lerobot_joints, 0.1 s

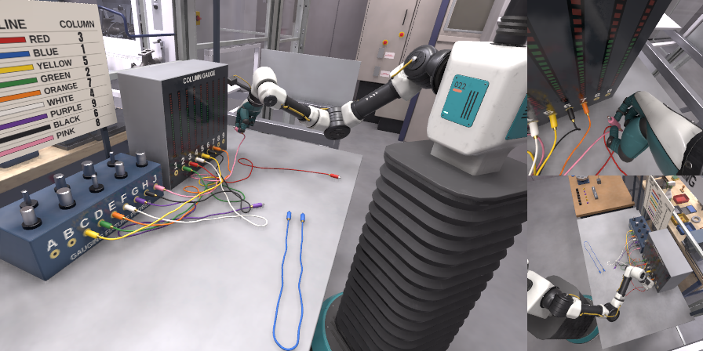R joints 22 38 97 11 -106 95, 471 -507 117, 27 18 -95, -8 -97 -21, 2, tips 17 34 106, 19 58 108, 7 45 62, -10 42 56, -22 42 51. Torso joints 370. Base. Camera 797 470 515, -36 -80 -48, -93 37 8
{"j1.pos": 22.5, "j2.pos": 38.0, "j3.pos": 97.4, "j4.pos": 11.5, "j5.pos": -106.4, "j6.pos": 95.4, "grip.pos": 2, "thumb_x.pos": 17.5, "thumb_y.pos": 34.1, "thumb_z.pos": 106.1, "index_x.pos": 18.6, "index_y.pos": 57.6, "index_z.pos": 107.9, "middle_x.pos": 6.5, "middle_y.pos": 44.9, "middle_z.pos": 62.5, "ring_x.pos": -9.7, "ring_y.pos": 42.2, "ring_z.pos": 56.0, "little_x.pos": -21.9, "little_y.pos": 41.5, "little_z.pos": 51.1, "t1.pos": 370.0, "forward.pos": 0.0, "left.pos": 0.0, "turn_left.pos": 0.0}

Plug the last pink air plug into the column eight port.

{"j1.pos": 22.4, "j2.pos": 35.1, "j3.pos": 94.8, "j4.pos": 5.7, "j5.pos": -104.7, "j6.pos": 103.7, "grip.pos": 0, "thumb_x.pos": 18.1, "thumb_y.pos": 38.6, "thumb_z.pos": 104.4, "index_x.pos": 19.1, "index_y.pos": 53.4, "index_z.pos": 105.4, "middle_x.pos": 6.5, "middle_y.pos": 44.9, "middle_z.pos": 62.4, "ring_x.pos": -9.8, "ring_y.pos": 42.4, "ring_z.pos": 55.8, "little_x.pos": -21.3, "little_y.pos": 40.7, "little_z.pos": 51.7, "t1.pos": 370.0, "forward.pos": 0.0, "left.pos": 0.0, "turn_left.pos": 0.0}
